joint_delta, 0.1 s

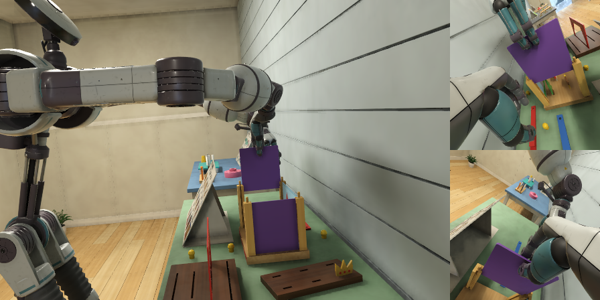R joints 102 20 -92 76 115 -56 -41, 735 138 1087, -3 5 -100, 0 100 5, 0, tips 21 48 153, 30 67 154, 6 68 154. L joints 113 47 -125 71 -23 47 97, 796 296 1004, 4 -13 -99, -30 94 -14, 44, tips 21 -25 153, 29 -90 154, 6 -90 154. Torso joints 537. Base. Camera 555 -1224 1252, 4 99 -11, 100 -5 -9

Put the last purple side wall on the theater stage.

R495499500498497502498500t502512496i499492497m500495498 L500500500500500500500499t500500500i500501500 B500500500
